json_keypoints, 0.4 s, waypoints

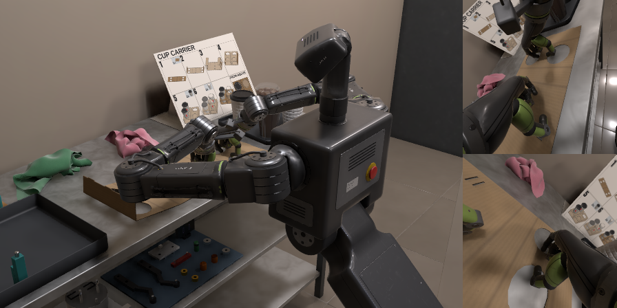R 523 -171 -4, 2 0 -100, 100 3 2, 20, tips 16 22 106, 17 70 107, 6 44 72, -10 40 64, -21 39 58. L 447 -7 17, 1 0 -100, -72 69 0, 30, tips 16 -16 107, 16 -78 108, 6 -44 74, -10 -41 66, -21 -39 60. Base. Camera -650 1088 842, 61 -66 -44, -74 -67 0
{"right": {"points": [520.3, -170.8, 115.6, 502.6, -171.2, -4.7, 542.6, -170.0, -4.0], "thumb": [16.1, 22.0, 106.2], "index": [16.9, 70.1, 107.5], "middle": [6.4, 43.8, 71.8], "ring": [-9.7, 40.1, 64.1], "little": [-21.3, 39.1, 57.7]}, "left": {"points": [446.2, -7.6, 136.5, 428.9, 10.0, 16.5, 465.0, -24.4, 16.6], "thumb": [16.1, -16.1, 107.1], "index": [15.8, -78.2, 107.7], "middle": [6.2, -43.6, 74.4], "ring": [-10.1, -40.6, 65.9], "little": [-21.3, -38.9, 59.6]}, "base": [0.0, 0.0, 0.000]}

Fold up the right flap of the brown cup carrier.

{"right": {"points": [511.9, -166.5, 114.2, 501.0, -167.4, -5.9, 526.1, -167.2, -5.6], "thumb": [17.1, 35.0, 102.2], "index": [19.9, 55.1, 101.5], "middle": [6.4, 43.8, 67.2], "ring": [-9.6, 40.0, 59.5], "little": [-20.7, 39.1, 54.3]}, "left": {"points": [440.3, -1.9, 134.3, 423.3, 16.2, 14.3, 458.4, -19.1, 14.3], "index": [16.1, -78.1, 108.1], "middle": [6.2, -43.7, 74.0], "ring": [-10.1, -40.6, 66.1], "little": [-21.3, -39.3, 60.0]}, "base": [0.0, -0.1, 0.000]}
